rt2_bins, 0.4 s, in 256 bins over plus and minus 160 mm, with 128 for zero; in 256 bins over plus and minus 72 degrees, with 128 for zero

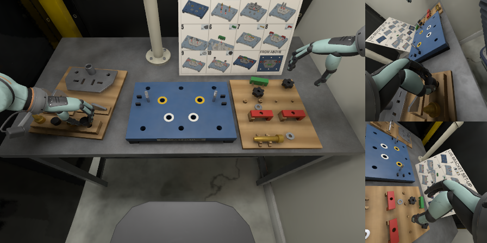R 481 -315 194, 0 -1 -100, 76 65 -1, 60, tips 13 3 104, 18 76 105, 3 76 105. L 417 303 66, 0 0 -100, -51 86 0, 20, tips 13 -23 104, 20 -55 105, 6 -55 105. Base. Head 0 50. Camera 156 0 509, 50 0 -87, 0 -100 0

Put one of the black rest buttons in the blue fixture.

0 128 128 128 128 128 128 65 128 128 128 128 128 128 128 128 128 128 128 135 128 128 128 239 128 128 128 128 128 128 128 128 128 128 128 128 128 128
